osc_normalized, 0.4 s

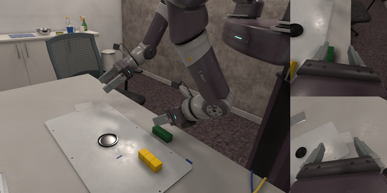R 592 -37 838, 73 38 -57, 46 -89 0, 94. L 344 102 786, 55 -55 -62, -71 -71 0, 62. Camera 366 650 1132, 8 -89 -44, -99 -10 3

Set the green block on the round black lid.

[-0.001, 0.004, 0.001, 0.000, 0.000, 0.000, -1.00, -0.014, 0.194, -0.012, -0.004, -0.002, 0.015, -0.32]
